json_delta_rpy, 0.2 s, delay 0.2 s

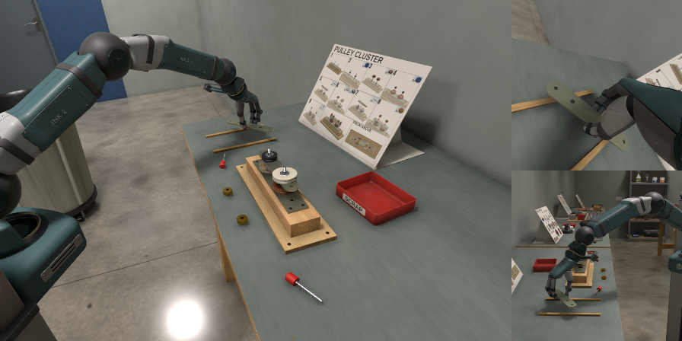R 729 -333 52, -1 0 -100, 88 -47 -1, 29, tips 15 24 124, 21 67 126, 4 68 125. Base. Camera -323 -593 505, 84 20 -51, 19 -98 -7

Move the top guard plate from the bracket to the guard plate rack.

{"arm": {"position": {"x": -0.4, "y": 1.0, "z": -3.8}, "grip": 0.14}}
